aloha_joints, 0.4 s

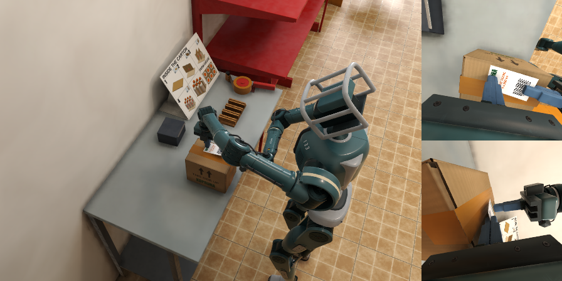R joints 47 11 -86 111 -32 -100 -8, 468 21 1045, 98 -5 -19, 19 -1 98, 0. L joints 109 2 -125 62 -56 71 -43, 549 18 1049, 0 0 -100, -100 2 0, 0. Torso joints 480. Base. Camera 102 1013 2432, 25 -58 -78, -92 -38 -1
[1.896, 0.033, -2.179, 1.087, -0.973, 1.242, -0.746, 0.00, 0.821, 0.188, -1.501, 1.944, -0.555, -1.740, -0.146, 0.00, 0.480, 0.000, 0.000, 0.000]

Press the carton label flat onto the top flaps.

[1.888, 0.037, -2.183, 1.097, -0.979, 1.229, -0.741, 0.00, 0.821, 0.188, -1.501, 1.944, -0.555, -1.740, -0.146, 0.00, 0.480, 0.000, 0.000, 0.000]
